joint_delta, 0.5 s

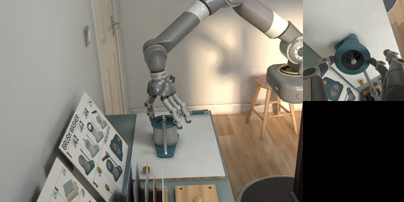R joints 0 45 23 80 -32 72 -135, 658 191 943, -8 8 -99, -75 65 11, 102, tips 0 -67 176, 30 95 176, 0 59 178, -30 95 176. Torso joints 755. Camera 715 1599 1668, -1 -91 -42, -100 4 -6

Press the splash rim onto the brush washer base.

R478487485530485454548485t500518500i500500500m500475498r500500500
